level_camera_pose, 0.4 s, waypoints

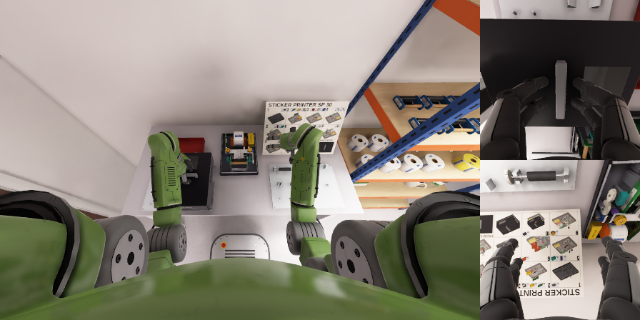R 207 607 443, 0 84 55, -100 0 -1, 126, tips 18 -74 147, 18 74 147, -18 74 147, -18 -74 147. L -254 688 313, 0 100 0, 0 0 100, 38, tips 18 27 146, 18 -26 146, -18 -27 146, -18 27 146. Base. Head 0 60. Camera 814, 0 87 50, 100 0 0
R552652361500584555400500499126t500500500i500500500m500500500r500500500 L437672328500600500500500600038t500500500i500500500m500500500r500500500 B500500500 E500500

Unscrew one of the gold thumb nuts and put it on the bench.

L437670328500600500500500600047t500504500i500494500m500495500r500505500
